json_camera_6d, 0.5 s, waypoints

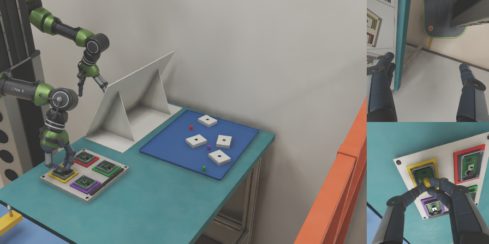R -397 148 1296, 8 83 56, 65 -47 60, 2, tips 0 -11 145, 12 11 146, -12 6 145. L -383 -119 1687, 11 88 46, -93 -7 36, 126, tips 0 75 145, 12 -74 147, -12 -74 147. Base. Camera 1695, 1 -86 -50
{"right": {"position": [-0.397, 0.148, 1.296], "rotation": [-0.755, -0.312, 0.576, 0.650, -0.469, 0.598], "gripper": 0.002, "thumb": [0.000, -0.011, 0.145], "index": [0.012, 0.011, 0.146], "middle": [-0.012, 0.006, 0.145]}, "left": {"position": [-0.383, -0.119, 1.687], "rotation": [-0.353, 0.469, -0.809, -0.929, -0.075, 0.362], "gripper": 0.126, "thumb": [0.000, 0.075, 0.145], "index": [0.012, -0.074, 0.147], "middle": [-0.012, -0.074, 0.147]}, "base": [0.000, 0.000, 0.000]}

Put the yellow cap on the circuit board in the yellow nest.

{"right": {"position": [-0.397, 0.153, 1.299], "rotation": [-0.755, -0.312, 0.577, 0.650, -0.468, 0.598], "gripper": 0.000, "thumb": [0.000, -0.008, 0.143], "index": [0.012, 0.005, 0.144], "middle": [-0.012, 0.006, 0.145]}, "left": {"position": [-0.382, -0.119, 1.686], "rotation": [-0.353, 0.469, -0.809, -0.929, -0.076, 0.361], "gripper": 0.126, "thumb": [0.000, 0.075, 0.145], "index": [0.012, -0.074, 0.147], "middle": [-0.012, -0.074, 0.147]}, "base": [0.000, 0.000, 0.000]}
